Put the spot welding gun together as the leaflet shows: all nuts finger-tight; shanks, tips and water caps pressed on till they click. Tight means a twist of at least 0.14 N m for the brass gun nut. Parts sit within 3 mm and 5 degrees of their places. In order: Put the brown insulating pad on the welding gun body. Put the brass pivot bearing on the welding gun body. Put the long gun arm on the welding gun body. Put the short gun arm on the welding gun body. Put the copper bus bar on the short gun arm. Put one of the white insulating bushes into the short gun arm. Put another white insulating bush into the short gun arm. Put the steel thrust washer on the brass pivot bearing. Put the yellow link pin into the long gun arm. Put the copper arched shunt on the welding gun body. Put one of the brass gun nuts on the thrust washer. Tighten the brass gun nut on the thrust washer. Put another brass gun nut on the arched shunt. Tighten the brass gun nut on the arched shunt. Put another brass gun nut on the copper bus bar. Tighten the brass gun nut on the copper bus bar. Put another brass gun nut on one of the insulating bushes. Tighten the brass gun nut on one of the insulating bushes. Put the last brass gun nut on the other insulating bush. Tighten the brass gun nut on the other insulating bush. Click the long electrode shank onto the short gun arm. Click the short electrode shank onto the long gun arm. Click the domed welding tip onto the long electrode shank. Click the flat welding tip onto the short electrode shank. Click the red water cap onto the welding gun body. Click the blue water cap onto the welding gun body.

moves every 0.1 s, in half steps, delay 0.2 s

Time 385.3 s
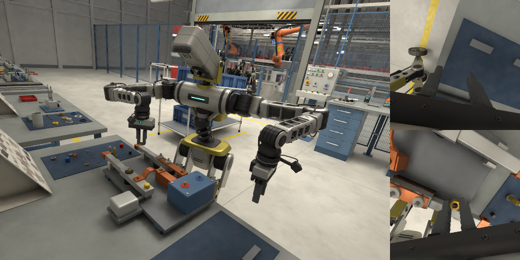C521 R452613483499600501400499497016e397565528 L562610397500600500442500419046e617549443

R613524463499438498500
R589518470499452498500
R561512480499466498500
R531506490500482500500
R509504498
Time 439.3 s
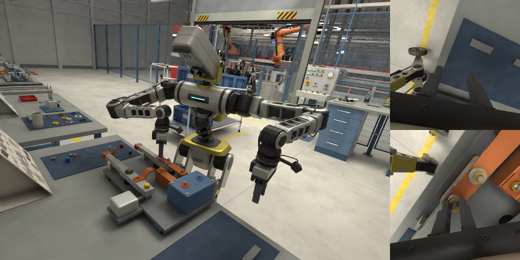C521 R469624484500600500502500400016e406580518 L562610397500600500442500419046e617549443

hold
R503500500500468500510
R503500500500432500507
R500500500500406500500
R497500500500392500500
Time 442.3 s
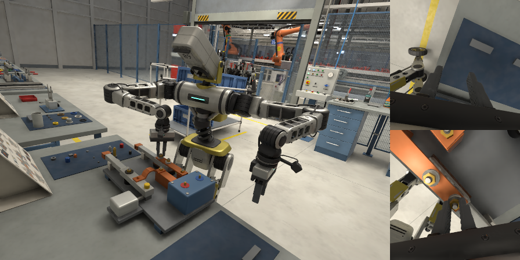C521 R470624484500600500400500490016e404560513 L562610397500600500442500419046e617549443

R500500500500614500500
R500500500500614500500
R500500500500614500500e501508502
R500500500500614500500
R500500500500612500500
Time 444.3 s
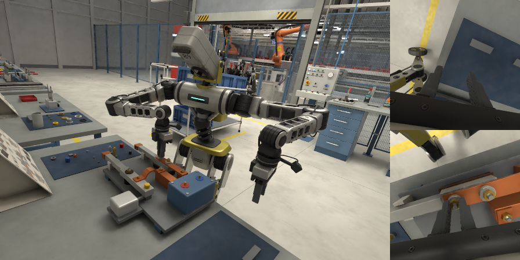C521 R469625484500600500558499419016e405577517 L562610397500600500442500419046e617549443

hold
R500500500500524500500
R500500500500546500500
R500500500500554500500
R500500500500554500500
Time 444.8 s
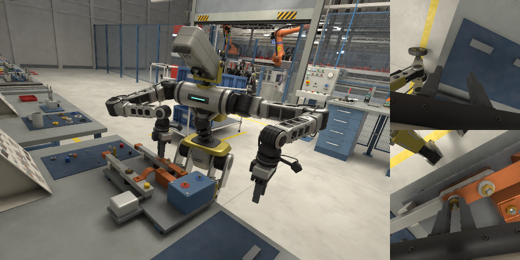C521 R469625484500600500543500410016e406578517 L562610397500600500442500419046e617549443

R500500500500554500500
R500500500500550500500
R500500500500534500500
hold
hold
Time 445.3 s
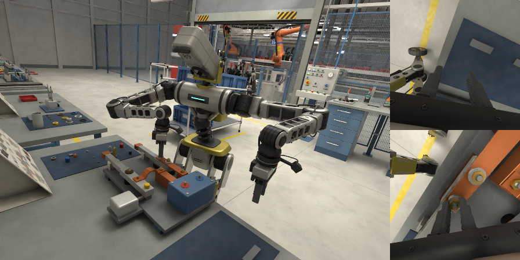C521 R470625484500600500503499400017e406581518 L562610397500600500442500419046e617549443

R500500500502504499510
R500500500502502499508
R500500500500502500500
hold
R500496500
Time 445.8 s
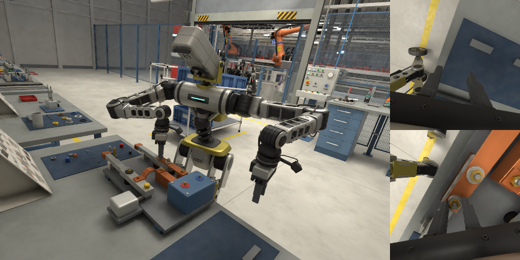C521 R469625484501600500501500400025e406581518 L562610397500600500442500419046e617549443

R500476500
R502454499500496500500e497468484
R512448490500484500500e502450467
R523458478500468500500e513450456
R536490465501446502500
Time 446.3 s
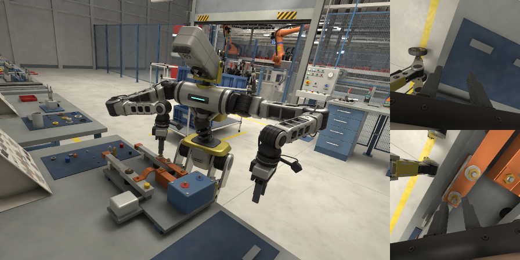C521 R471616483501600500506499400025e406574514 L562610397500600500442500419046e617549443

R544520456500434500500
R536534462500446500500
R523536478500466500500
R512534490499484498500
R505530496499494498475
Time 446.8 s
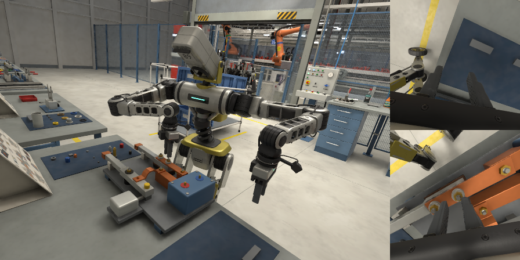C521 R480620474500600501551501414025e414574503 L562610397500600500442500419046e617549443

R500518500
hold
hold
R499504498500506500500
R499504498500524500500
R499504498500544500500
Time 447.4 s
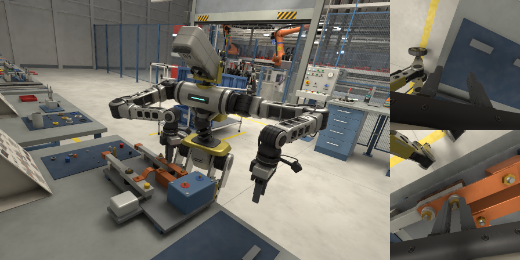C521 R480624473500600500553500415016e415575503 L562610397500600500442500419046e617549443

R499504498500552500500
R499504498500554500500
R500504500500558500500
R500504500500554500500
R499504498500536500500
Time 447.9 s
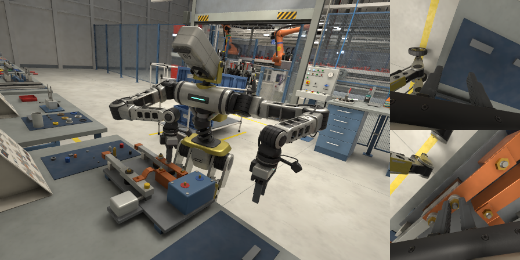C521 R480624473500600500517500401017e415578504 L562610397500600500442500419046e617549443

hold
hold
R500500500500500500500
hold
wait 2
R500500500500500500510
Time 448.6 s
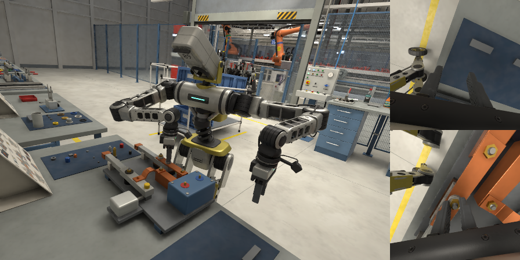C521 R480624473501600500499500400017e415579504 L562610397500600500442500419046e617549443

R500500500500500500507
hold
R497482500500504500500
R496460501
R478452502501494504500
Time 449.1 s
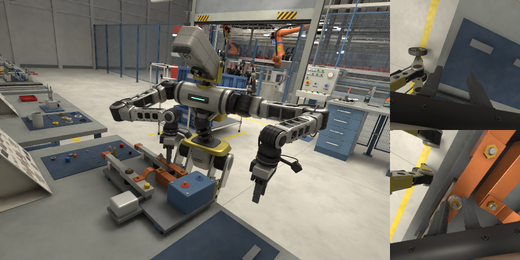C521 R480623473501600500497500400024e415578504 L562610397500600500442500419046e617549443

R457454505501480510507e472440507
R424470509497462515500e456430532
R394488513495446522500e443434560
R378498516494438524500e441450586
R375498513491436523500e442466606
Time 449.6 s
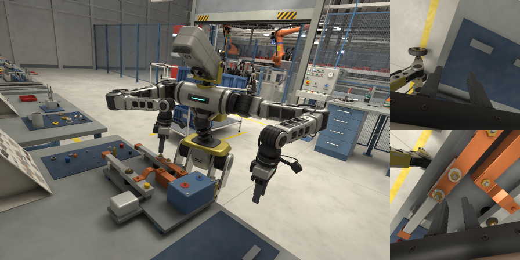C521 R460613476487599495530499405024e406564511 L562610397500600500442500419046e617549443

R377498512488436523500
R380498512485436523500
R381498516481436521500
R384498524480436517500
R398498541479438515500
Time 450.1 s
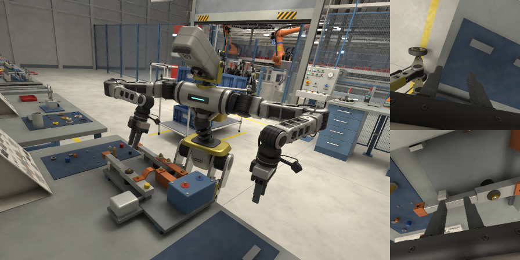C521 R429613479477593472576499435031e394558548 L562610397500600500442500419046e617549443

R414498556478442511500
R439500567480448507500
R464502569481454505500
R481502571483458504500
R486510561484462503500
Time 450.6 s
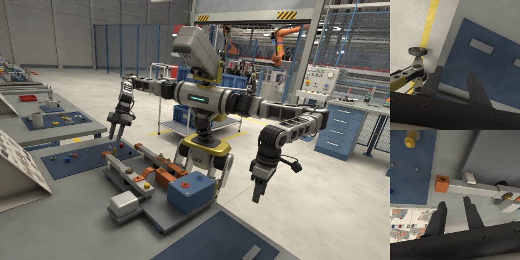C521 R409613497493583444599499486031e408554595 L562610397500600500442500419046e617549443

R486526548486464502500
R484538540486466499500
R484542537486466499500e518514519
R484546537486464499500e509532511
R484554537485462497500
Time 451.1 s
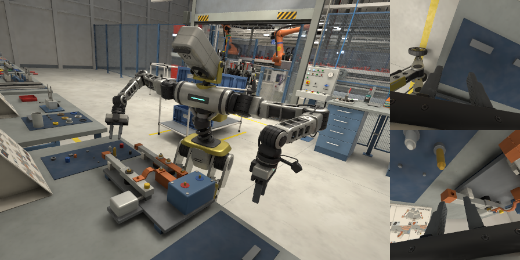C521 R405622510513574434598499519031e421552608 L562610397500600500442500419046e617549443

R483560535483460496500
R486552530486464496500
R489542527489470496500
R494526518493482498500
hold
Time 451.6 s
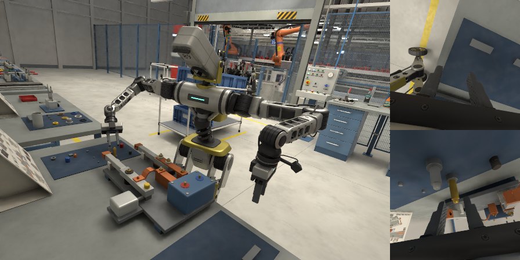C521 R401635519537564433588499548031e417561605 L562610397500600500442500419046e617549443

hold
R506514485e484494484
R511526473e469486469
R514528470e468488464
R515524474e474494469
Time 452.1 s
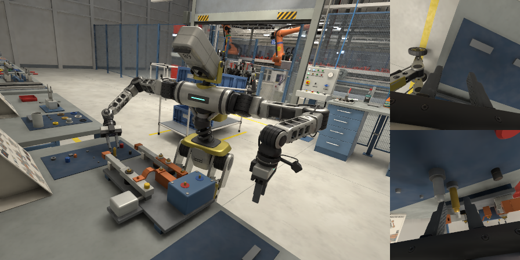C521 R402639516538564433587499549031e412560600 L562610397500600500442500419046e617549443

R510516487
hold
R499500498
R499498498500500500468
hold
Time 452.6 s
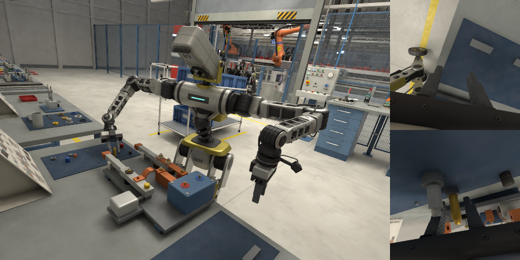C521 R404642512538564433587499549031e409559596 L562610397500600500442500419046e617549443

hold
hold
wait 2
R500482500e505492509
R502464499504502502500e513486518
R506456498514512507500
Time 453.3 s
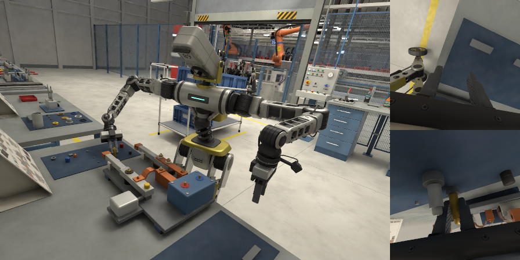C521 R404641512538564434587499549014e409558597 L562610397500600500442500419046e617549443

R507454496522520510500
R507454496529526510500
R507458496532528510500
R510462497533528512500
R512464498535530510500
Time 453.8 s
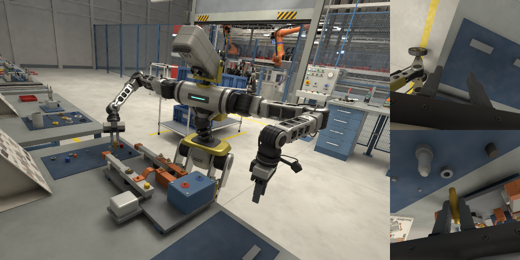C521 R406629511520580444595498532014e415550603 L562610397500600500442500419046e617548443

R512464498542536507500
R513462500548540504500
R516468500552544503500
R524482501561552498500
R530502501568556490500
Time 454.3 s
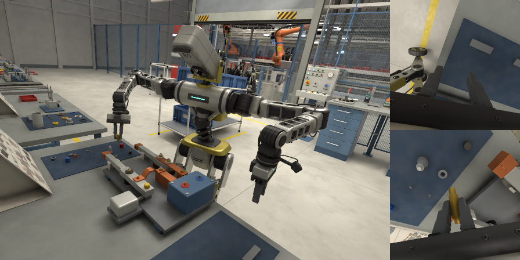C521 R410619511501598479600498497014e407551594 L562610397500600500442500419046e617548443

R536526499568558482500
R541546499568558475500
R544558497562554469500
R541558497553548466500
R533546496538538474500
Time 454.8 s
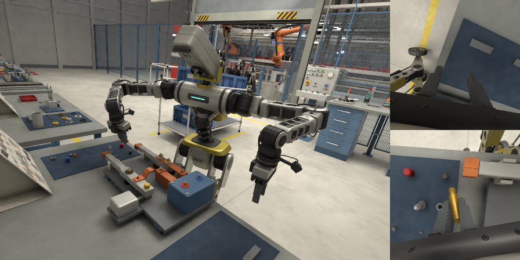C521 R420627511524590536584499445014e395566562 L562610397500600500442500419046e617548443

R520528496521526482500
R510512497508512491500
hold
R499498498500500500500
hold
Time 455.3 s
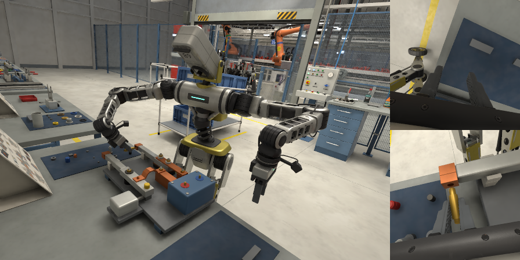C521 R425634510546577545570500429014e396572555 L562610397500600500442500419046e617548443

hold
R505500506
R509500511
R510500512
R512500514
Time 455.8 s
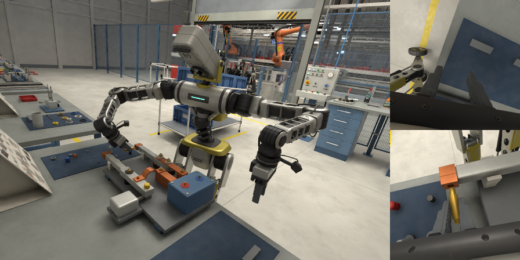C521 R426634511546577545570500429014e396572556 L562610397500600500442500419046e617548443

R514500514
R514500514
R514500514
R517500517
hold
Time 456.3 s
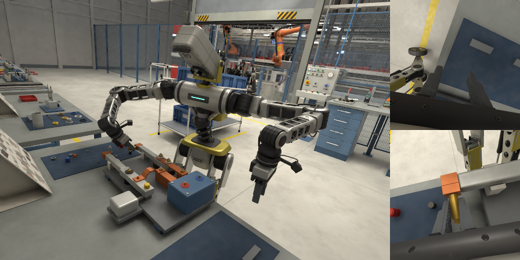C521 R428634514545578544570500429014e396571559 L562610397500600500442500419046e617548443

R514500514
R507500505
R499500498
R497500497
R497500497
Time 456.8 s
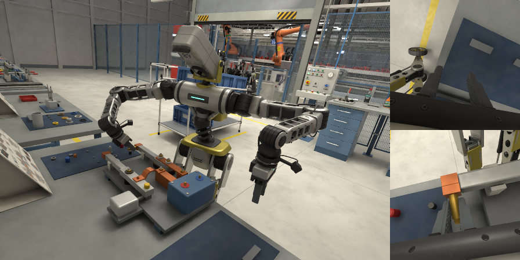C521 R428634514545577544570500429015e396571558 L562610397500600500442500419046e617548443

hold
hold
R500500500500500500500
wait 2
R499500498
R499500498500500500513
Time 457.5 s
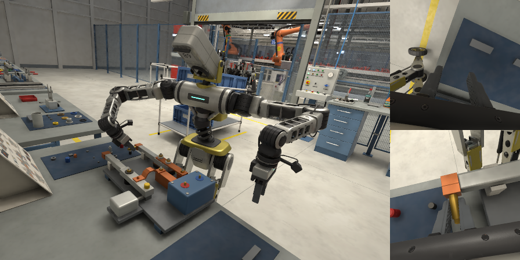C521 R428634514545577545570500429014e396571558 L562610397500600500442500419046e617548443

hold
hold
hold
R496492495
R483474483502500499500
R471462475498496501500
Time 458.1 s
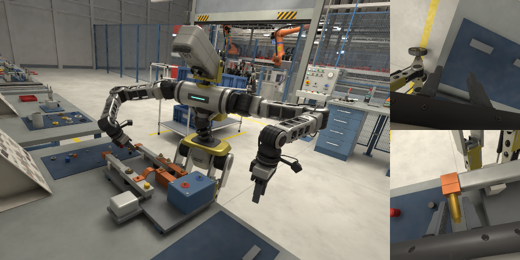C521 R428633513545577544570500429027e396571558 L562610397500600500442500419046e617548443

R461460478492484509500
R453468490480470517504
R447486505465452524500
R445500515452440527500
R446504516447436524500
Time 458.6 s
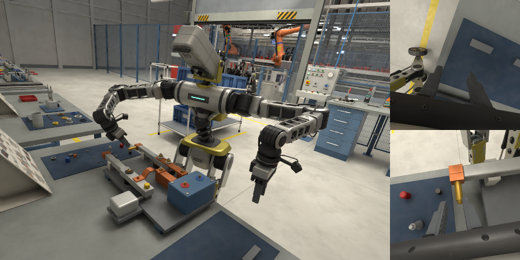C521 R418625509531585542581499442031e395567559 L562610397500600500442500419046e617548443

R448504515443434516500
R452504514441434507500
R458502512443436501500
R466500510446440495500
R472498510451446491500
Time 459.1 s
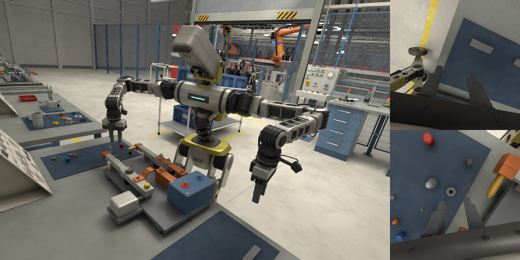C521 R404626514501600499600499501031e403554587 L562610397500600500442500419046e617548443

R472500510456450487500
R475506511460452484500e519498526
R476508512463454481500
R477512514464452475500
R480520517464448473500
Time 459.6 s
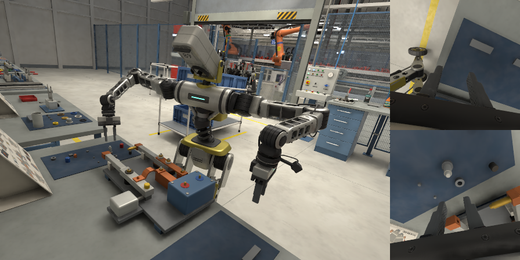C521 R396626517523590462587499549031e411549598 L562610397500600500442500419046e617548443

R480524517464448470500
R481526518472454469500
R483528520477456470500
R483530520480460470500
R483528517485466473500
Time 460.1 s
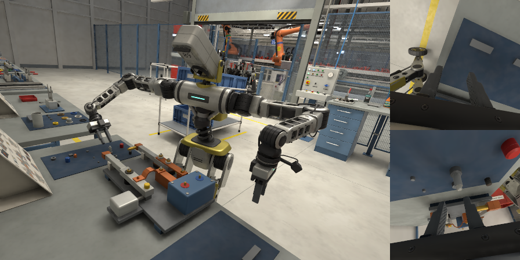C521 R390632522564565458556499583031e400559581 L562610397500600500442500419046e617548443

R487522513489474481500
R496512508495486491500
hold
hold
hold
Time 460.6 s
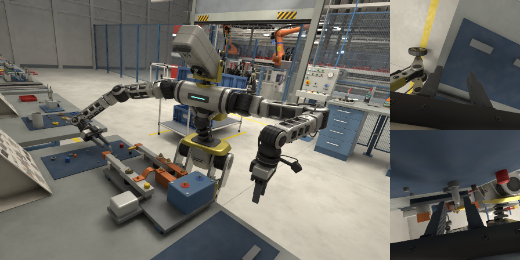C521 R387638526583547469535500594031e397570565 L562610397500600500442500419046e617548443

hold
R515510493
R531520487
R537522488
R531518490
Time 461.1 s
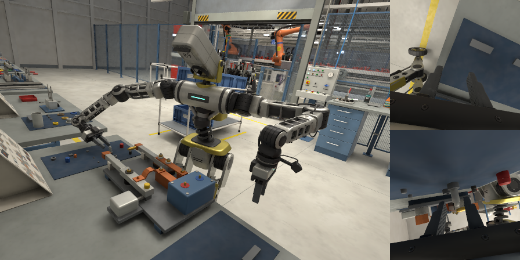C521 R391640524583547469535500594031e397570566 L562610397500600500442500419046e617548443

R518510493
hold
hold
R500500500499500498468
hold
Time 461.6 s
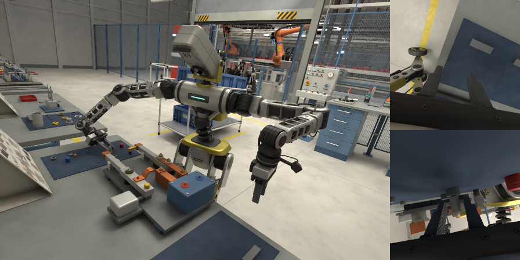C521 R395642523583547469535500594031e397570567 L562610397500600500442500419046e617548443

R500502500
hold
hold
hold
R500484500
R500464500
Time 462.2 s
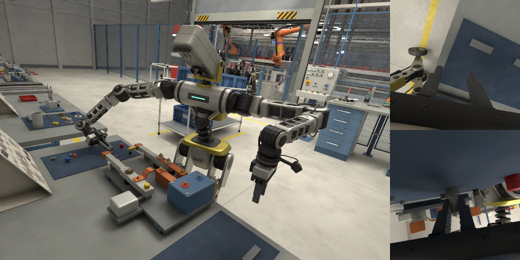C521 R395642523583546469535500594014e397570567 L562610397500600500442500419046e617548443

R502450499503496503500
R506442495505490509500
R514428491509478521500
R521420488515464534500
R524448482520452549500
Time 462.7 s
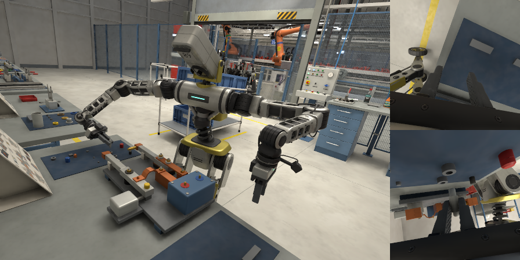C521 R397628522581555479526499596014e398561575 L562610397500600500442500419046e617548443

R525484477519444560500
R524502472514440567500
R520506471507440567500
R518506469501442567500
R519504463495442566500
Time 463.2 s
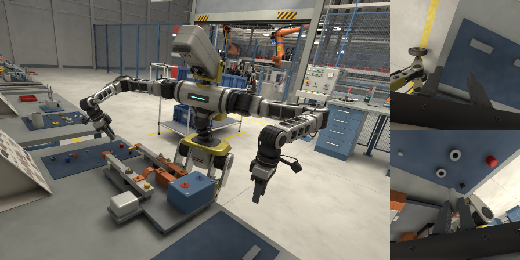C521 R403622515536591522479485597014e397558572 L562610397500600500442500419046e617548443

R518502459487440566500e490496456
R518504456481440565500e493500454
R520524455476442562500
R523546455475446555500
R517550465478460539500
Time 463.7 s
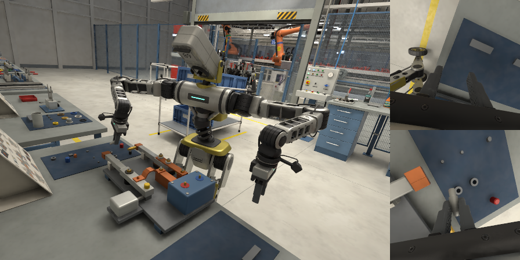C521 R409625504464593509443470577014e394559561 L562610397500600500442500419046e617548443

R512544477485474523500
R504528489492488509500
R500510497
R500500500500500500500
hold
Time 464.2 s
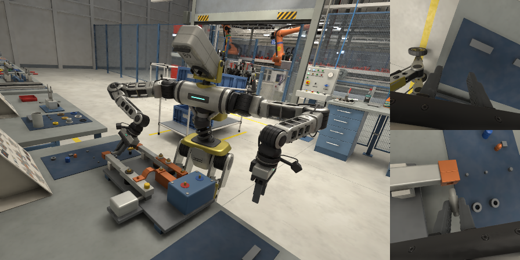C521 R411634498446583488434466567014e394565554 L562610397500600500442500419046e617548443

hold
R495500494
R488498489
R487498487
R487500487
R486500486
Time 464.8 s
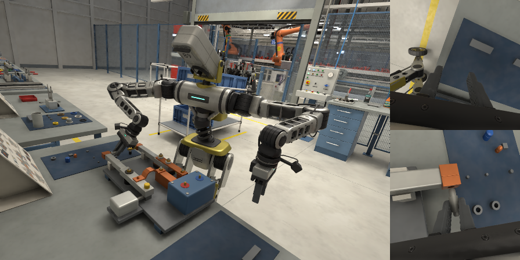C521 R409634496446583489434466567014e394565554 L562610397500600500442500419046e617548443

R480500483
R484500484
R483500486500500503500
R482502484
R484502487
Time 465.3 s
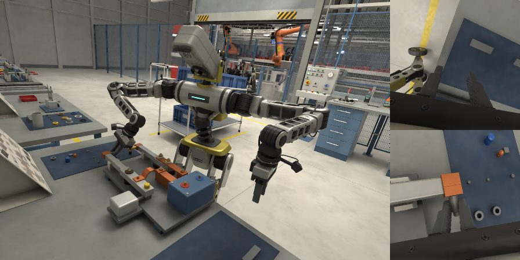C521 R407634494446584490434466567014e394565553 L562610397500600500442500419046e617548443

R493502495
R500502503
R502502506
hold
hold
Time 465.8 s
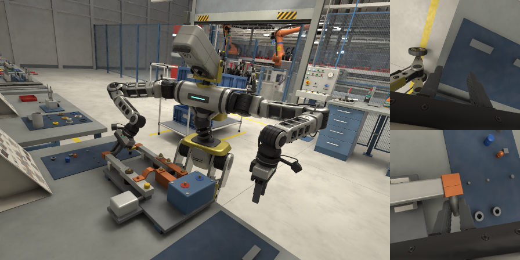C521 R407634494446583489434466567014e394565553 L562610397500600500442500419046e617548443

R500500500500500500500
hold
hold
hold
R501500502500500500514
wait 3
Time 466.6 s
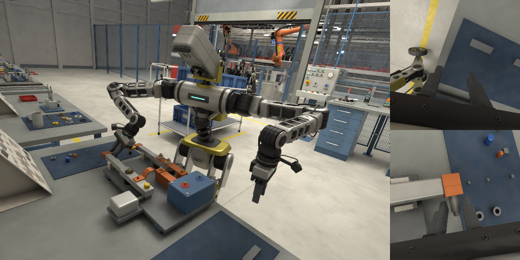C521 R408634494446583489434466567028e394565553 L562610397500600500442500419046e617548443

R504492502
R519474507
R527458511500506500500
R526450512502520496500
R512456514504542489503
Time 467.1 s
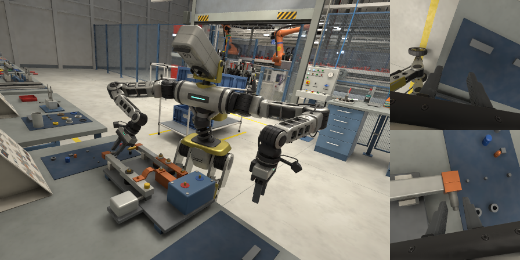C521 R412627496446584491437466569028e394564552 L562610397500600500442500419046e617548443

R490476513507566481500
R476490512506580476500
R475494511504586476500
R476496509499588474500
R477500506494588474500
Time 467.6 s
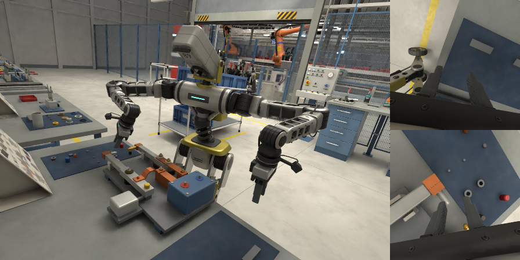C521 R409622499466591523482470594031e394562550 L562610397500600500442500419046e617548443

R476502502491588476500
R476506499488588479500
R476510496483588480500
R475514495479588484500e504490549
R471518493477588488500
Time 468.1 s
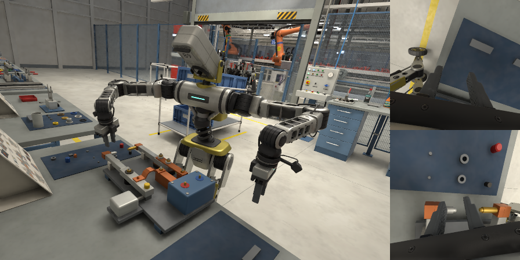C521 R402623499511597523555475580031e394562559 L562610397500600500442500419046e617548443

R468518490475588492500
R465520490475588495500
R463518490473586499500
R458518491473586505500
R457518492476588509500
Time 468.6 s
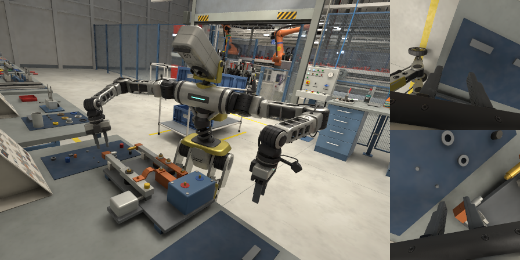C521 R392628496519596479598483508031e398559575 L562610397500600500442500419046e617549443

R456518495478586511500
R458516496480580514500
R460514499482576515500
R462512501486572517500
R460512502488570517500
